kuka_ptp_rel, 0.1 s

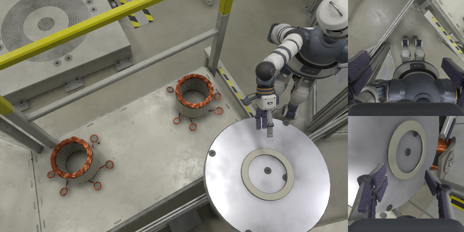R joints 153 -10 -43 50 70 -74 -144, 598 -205 543, 65 34 -68, 60 32 73, 70. L joints 169 12 68 66 -27 -114 54, 281 71 569, 0 0 -100, 0 -100 0, 120. Torso joints 429. Camera 1078 -409 1624, -36 -13 -92, -32 95 -1

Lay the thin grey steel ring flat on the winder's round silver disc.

R: PTP_REL {A1 -0.09, A2 0.29, A3 -0.05, A4 -0.75, A5 -0.20, A6 -0.30, A7 0.43}
L: PTP_REL {A1 -0.03, A2 -0.03, A3 -0.01, A4 -0.06, A5 -0.02, A6 -0.01, A7 -0.03}
